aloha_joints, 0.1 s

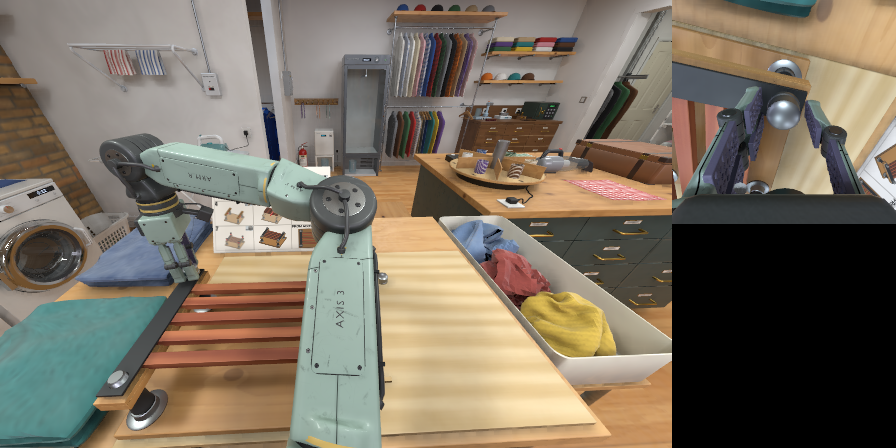R joints 30 116 -82 89 -63 98 156, 710 172 162, -1 0 -100, 100 -5 0, 41. Torso joints 618. Base. Camera 241 -28 510, 81 -26 -52, -31 -95 0
[0.519, 2.032, -1.425, 1.548, -1.105, 1.716, 2.717, 0.34, 0.618, 0.000, 0.000, 0.000]

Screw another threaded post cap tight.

[0.506, 1.980, -1.373, 1.548, -1.158, 1.769, 2.262, 0.34, 0.618, 0.000, 0.000, 0.000]
